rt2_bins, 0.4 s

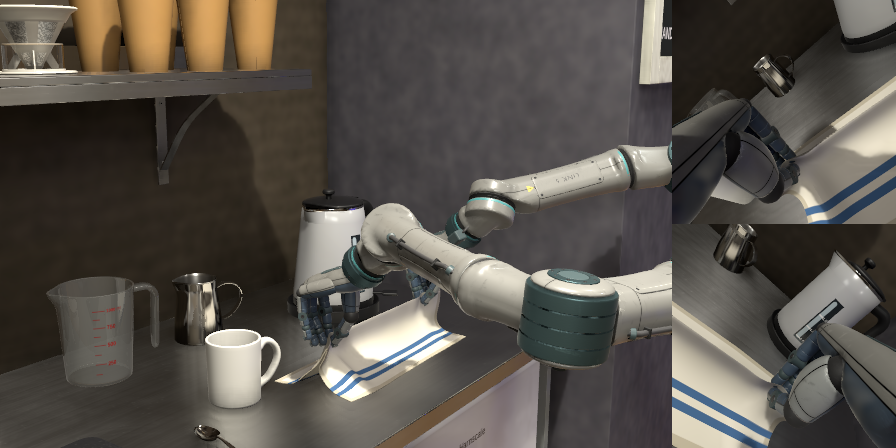R 606 248 986, 14 5 -99, 93 33 15, 0, tips 16 31 120, 20 45 118, 4 44 121, -12 48 120, -28 50 106. L 514 497 985, 15 4 -99, -93 -34 -16, 0, tips 15 -32 120, 20 -46 118, 4 -44 121, -12 -48 119, -28 -50 106. Camera -527 1149 1406, 82 -53 -20, -54 -84 0

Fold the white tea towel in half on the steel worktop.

0 155 138 166 138 101 129 255 128 128 128 128 128 128 128 128 128 128 128 128 128 128 128 154 138 166 137 101 129 255 128 127 127 128 128 128 128 128 128 128 128 128 128 128 128
